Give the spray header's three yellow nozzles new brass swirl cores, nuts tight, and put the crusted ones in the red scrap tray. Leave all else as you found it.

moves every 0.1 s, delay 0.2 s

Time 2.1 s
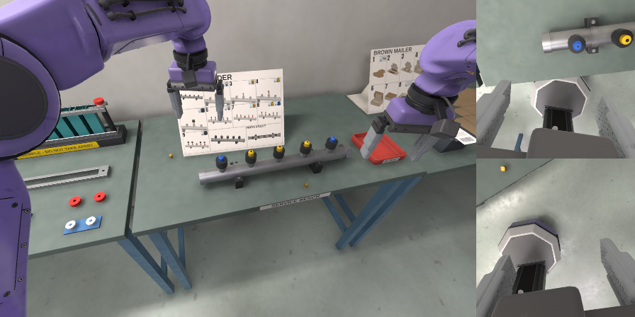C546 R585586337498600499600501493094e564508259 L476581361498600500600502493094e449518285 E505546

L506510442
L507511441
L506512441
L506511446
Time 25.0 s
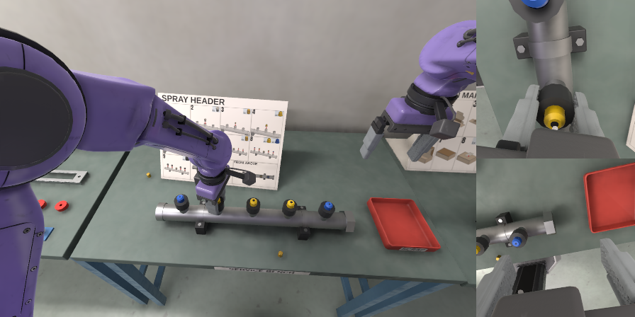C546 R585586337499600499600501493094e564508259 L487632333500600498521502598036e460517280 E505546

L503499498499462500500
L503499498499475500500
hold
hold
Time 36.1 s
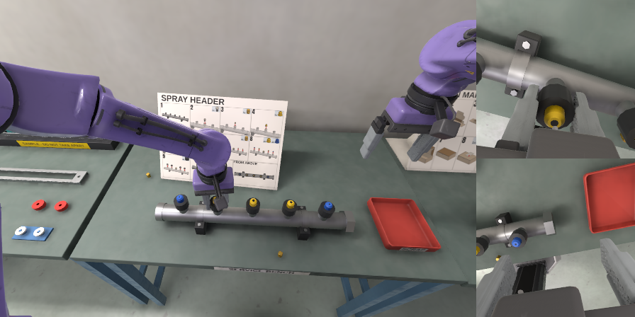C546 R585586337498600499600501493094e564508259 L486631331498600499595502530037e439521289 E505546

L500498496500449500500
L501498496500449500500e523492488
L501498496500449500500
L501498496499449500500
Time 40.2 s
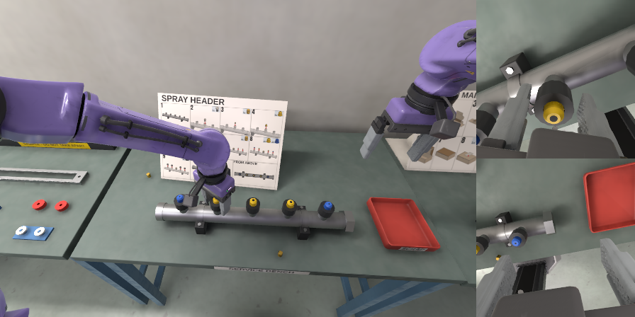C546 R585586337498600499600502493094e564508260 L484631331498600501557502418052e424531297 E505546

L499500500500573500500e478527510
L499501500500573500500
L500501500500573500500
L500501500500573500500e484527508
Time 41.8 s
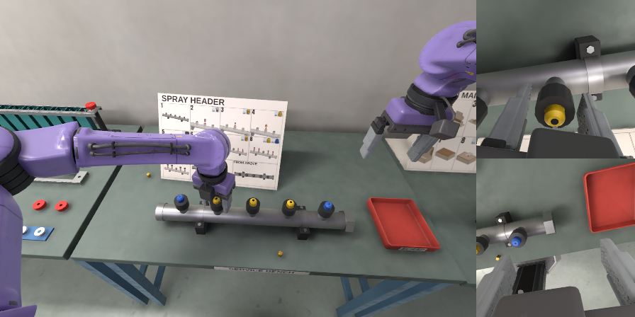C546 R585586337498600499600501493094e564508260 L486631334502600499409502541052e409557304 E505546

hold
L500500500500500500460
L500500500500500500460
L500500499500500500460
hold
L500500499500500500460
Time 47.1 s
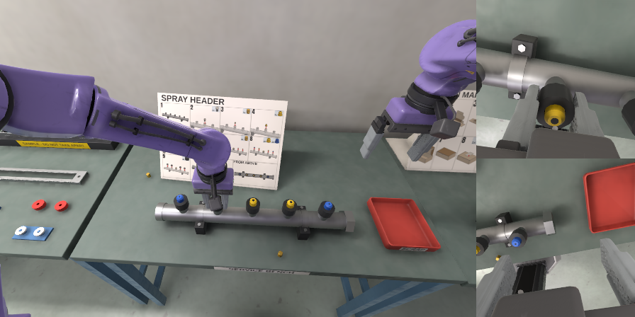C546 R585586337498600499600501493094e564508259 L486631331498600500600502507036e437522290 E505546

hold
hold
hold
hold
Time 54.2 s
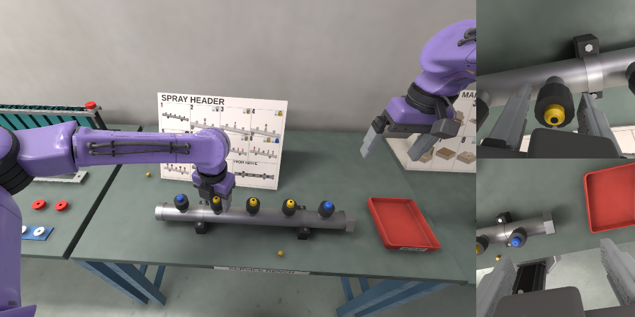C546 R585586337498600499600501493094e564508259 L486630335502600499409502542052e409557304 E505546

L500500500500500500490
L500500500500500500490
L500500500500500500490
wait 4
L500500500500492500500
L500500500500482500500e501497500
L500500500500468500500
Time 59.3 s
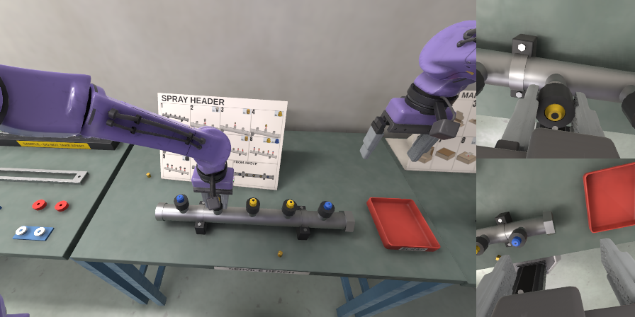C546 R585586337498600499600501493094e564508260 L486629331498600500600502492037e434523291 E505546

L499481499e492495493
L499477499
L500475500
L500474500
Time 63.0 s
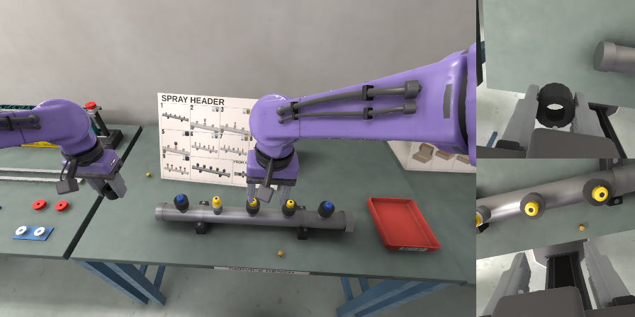C546 R517605321499600499600501493060e553508259 L422612328498600500600502492037e386529260 E505546

hold
hold
hold
Le498502500
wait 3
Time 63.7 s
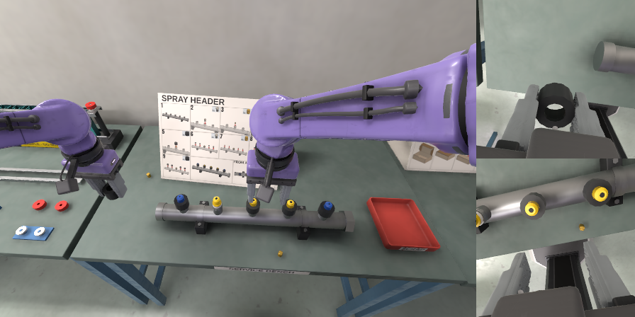C546 R517605321499600499600501493060e553508259 L422613328498600500600502492037e386530260 E505546

R491502503500500500497e501504508
R480504507500500500490e498508516
R469507512500500500495e493513524
R461511515500500500497e489517529
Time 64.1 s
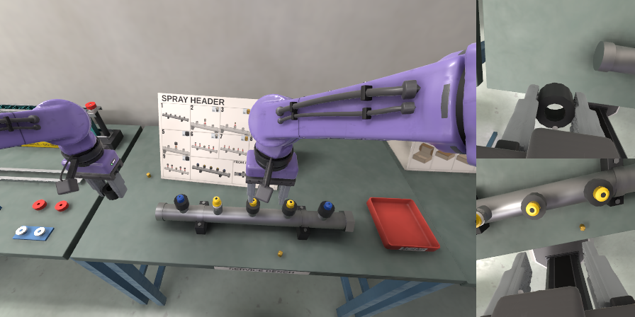C546 R514606322499600499600501493051e553509261 L422612328498600500600502492037e386530260 E505546

R456514517e484521532 L500500500
R453517518500500500496e482526534
R453519518e480528533
R454521517500500501497e482531534
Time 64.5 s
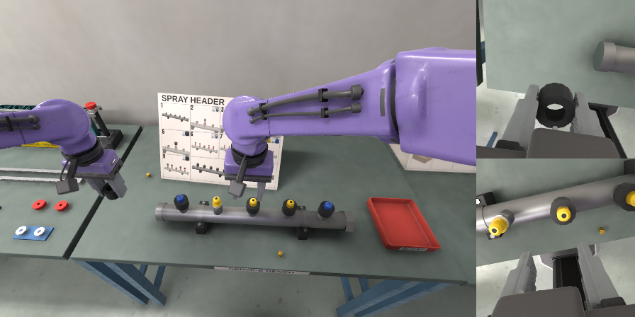C546 R502609326499600498600501493043e548515270 L422612328498600500600502492037e386530260 E505546

R459524515e486533533
R464524513501500501500e491533531
R476519509
hold
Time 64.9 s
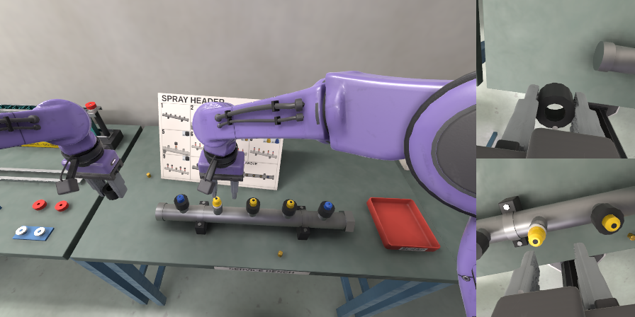C546 R489616331499600498600501493040e543525280 L422612328498600500600502492037e386530260 E505546

hold
hold
hold
hold
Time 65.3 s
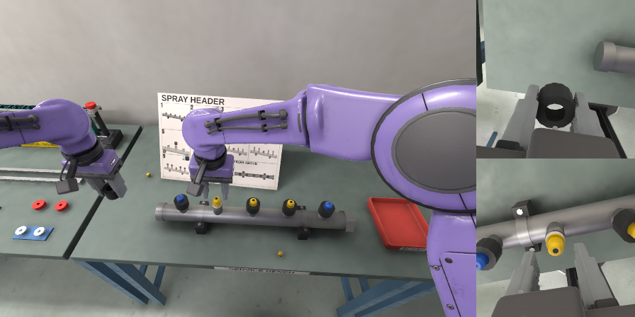C546 R486619332499600499600501493040e542528283 L422612328498600500600502492037e386530260 E505546

R500507501
R500514500e502508508
R500521500e504513512
R500522499
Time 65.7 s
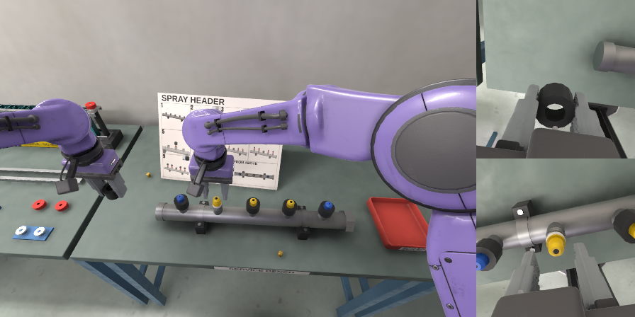C546 R486620332499600499600501493040e542529284 L422612328498600500600502492037e386530260 E505546

R500517500
R500510499
hold
hold
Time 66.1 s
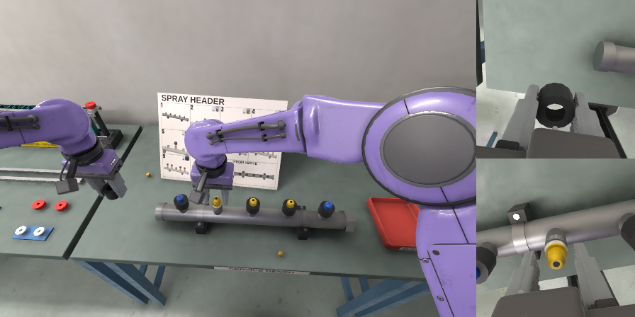C546 R486626332499600499600501493040e543532286 L422612328498600500600502492037e386530260 E505546

R500500500
hold
R500500501500500500460
R500500500
hold
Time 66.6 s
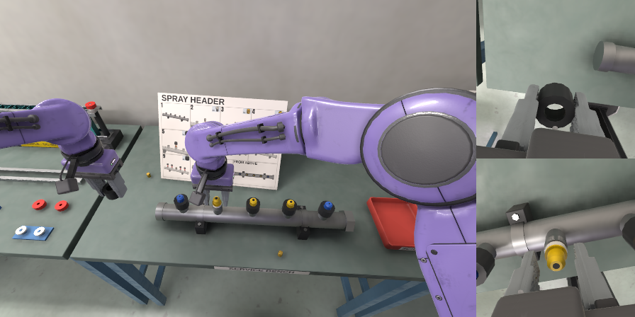C546 R486626332499600499600501493040e543532286 L422612328498600500600502492037e386530260 E505546

hold
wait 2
R500498500
R500495500
R500492500
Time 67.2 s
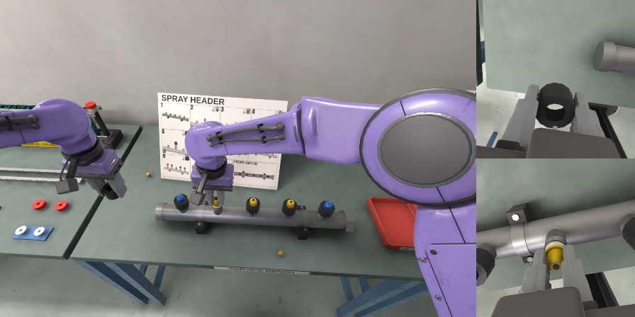C546 R486626332499600499600501493018e543532286 L422612328498600500600502492037e386530260 E505546

R500489500
R501486500
R501483500
R500481499
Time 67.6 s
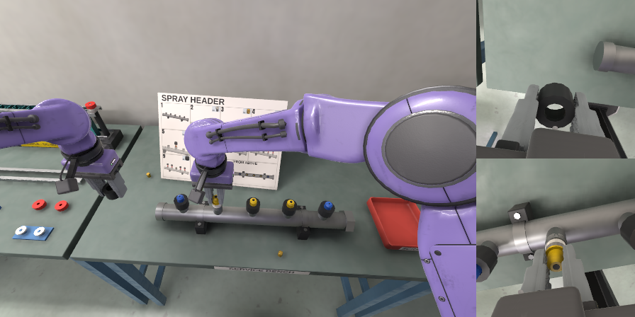C546 R486623332499600499600501493018e543531286 L422612328498600500600502492037e386530260 E505546

R500481499
R500486500
hold
hold
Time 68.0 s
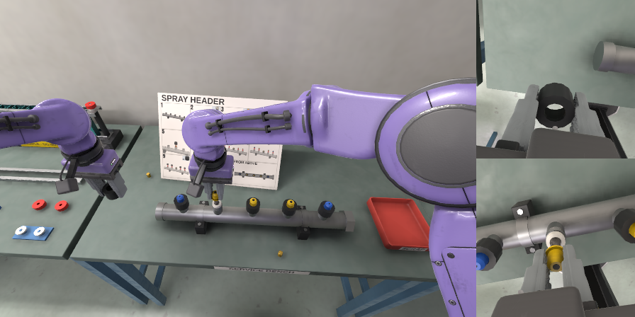C546 R486618332498600499600501493018e544528284 L422612328498600500600502492037e386530260 E505546

hold
hold
R503501493
R506502485
R510504475e512486492
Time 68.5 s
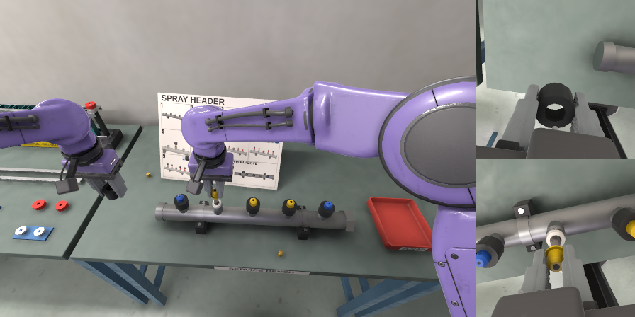C546 R486617332499600499600501493018e545528284 L422612328498600500600502492037e386530260 E505546

R513506466
R516510457
R518516453
R517528456
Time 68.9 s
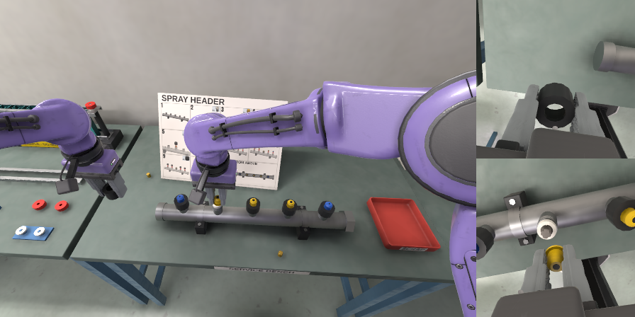C546 R489619323498600499600502493018e548523281 L422613328498600500600502492037e386530260 E505546

R515540463
R510551475
R506556486e483518514
R503555494
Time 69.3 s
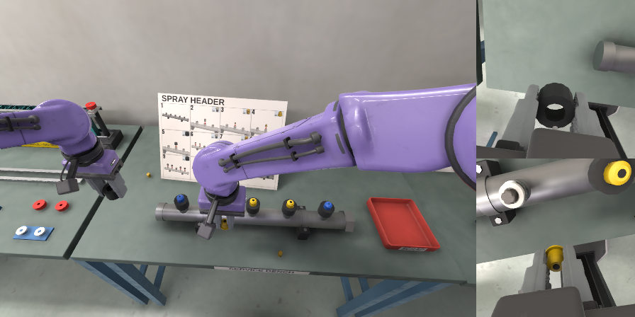C546 R493628312499600499600501493018e548521278 L422612328498600500600502492037e386530260 E505546

R502550498e486526520
R501541499e492525519
R500532500
R500521500e500516512
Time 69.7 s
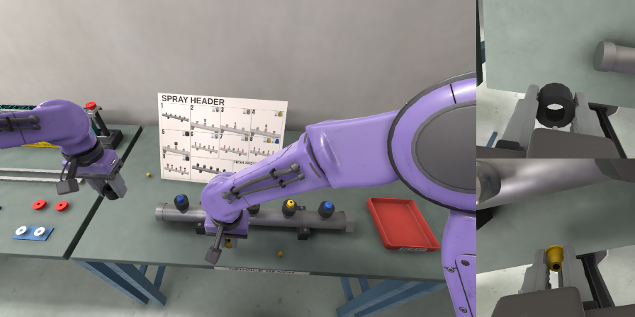C546 R495644310499600498600501493018e543528284 L422613328498600500600502492037e386530260 E505546

R500511500
hold
hold
hold
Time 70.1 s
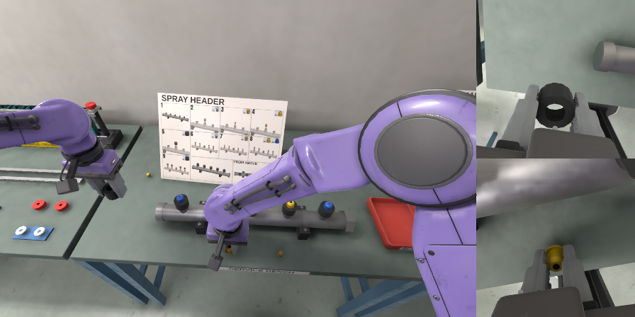C546 R495651310499600499600501493018e543532287 L422612328498600500600502492037e386530260 E505546

hold
R500503500
R500505500e502505505
R500507500
R501506500e505507507
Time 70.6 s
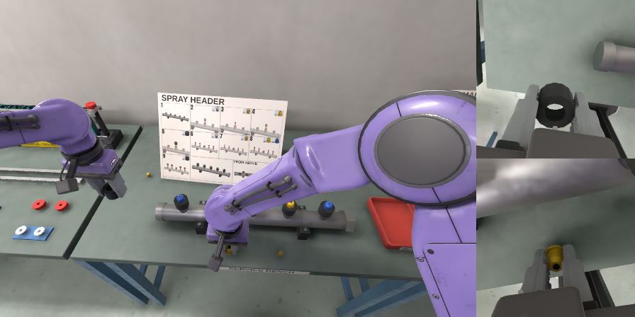C546 R495652310499600499600501493018e543533287 L422612328498600500600502492037e386530260 E505546

hold
hold
R500501499
hold
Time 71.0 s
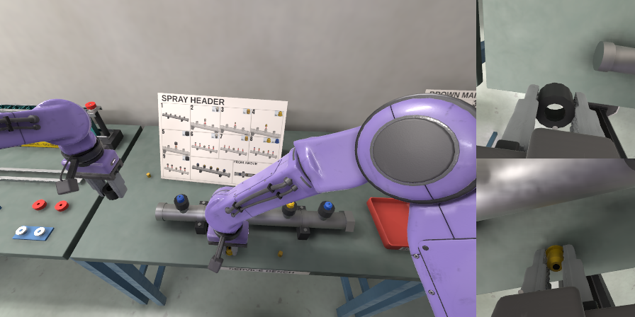C546 R495653310499600499600501493018e544534289 L422612328498600500600502492037e386530260 E505546

hold
hold
R500501500
R500502500
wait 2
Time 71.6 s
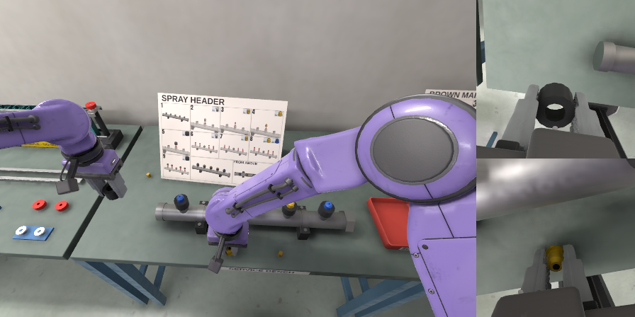C546 R495653309499600499600501493018e544535289 L422612328498600500600502492037e386530260 E505546

R501501500500500500518
hold
hold
hold
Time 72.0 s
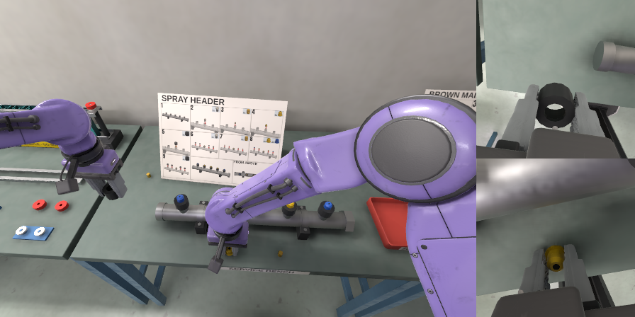C546 R495654310499600499600501493036e544535289 L422612328498600500600502492037e386530260 E505546

hold
hold
R500493500
R500486500
R500475500
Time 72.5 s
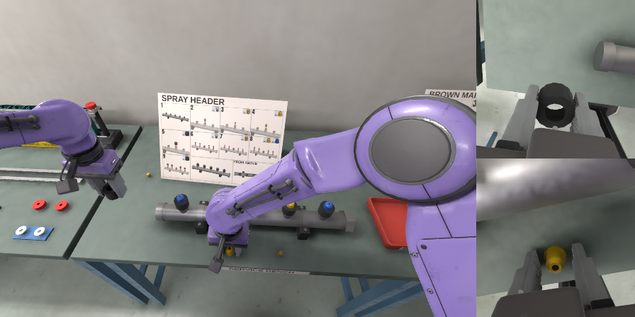C546 R495653309499600499600501493036e544535289 L422612328498600500600502492037e386530260 E505546

R500466499
R500456500
R501450500500500500503e523477486
R500445501
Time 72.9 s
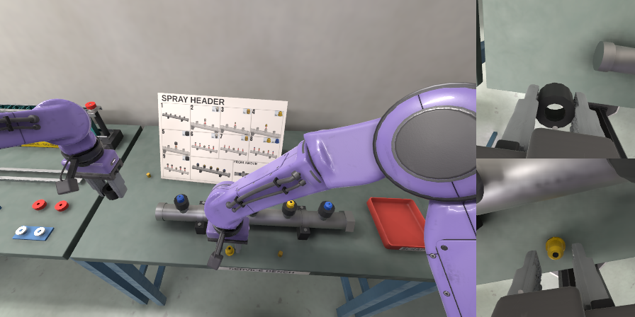C546 R495643309498600499600501493037e547529286 L422612328498600500600502492037e386530260 E505546

R499443504499500500495
R495447514
R490454527499500500495
R484469539e497509509
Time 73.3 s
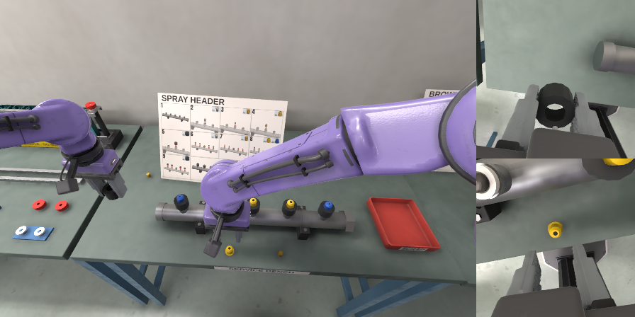C546 R494626312498600499600502493032e554523281 L422612328498600500600502492037e386530260 E505546

R482483546
R482494546
R484500542
R487505532
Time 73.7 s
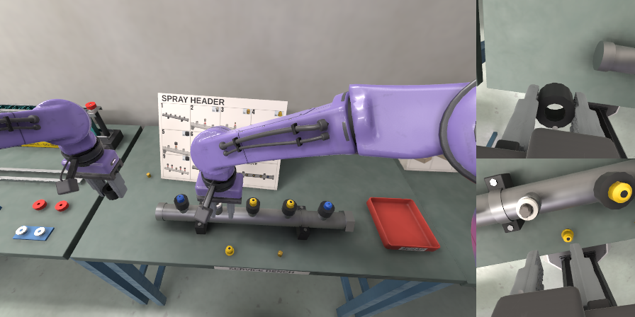C546 R489620325498600498600501493032e552527284 L422613328498600500600502492037e386530260 E505546

R491508522
R495508512
R497505506501500500500
hold
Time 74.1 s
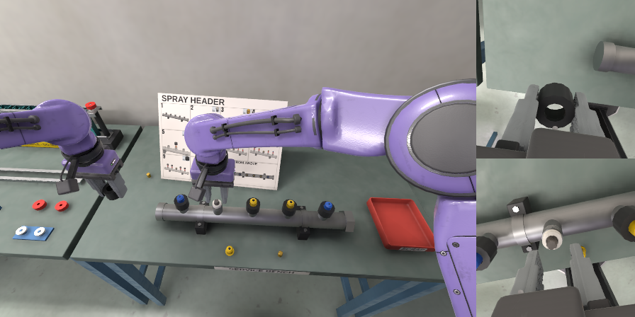C546 R486622332498600498600501493032e548532288 L422613328498600500600502492037e386530260 E505546

hold
hold
R501505500
R501511500
R501515500e500508505
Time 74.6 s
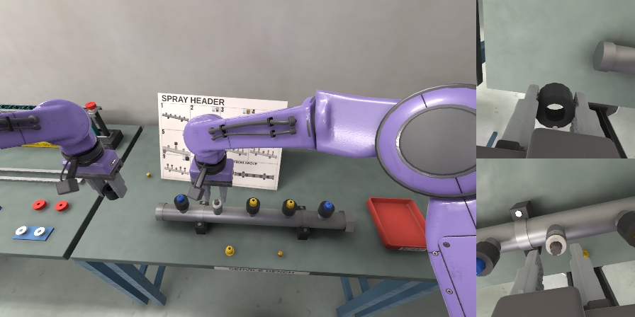C546 R486622332498600499600501493032e547533288 L422613328498600500600502492037e386530260 E505546

R500516500
hold
R500506500
hold
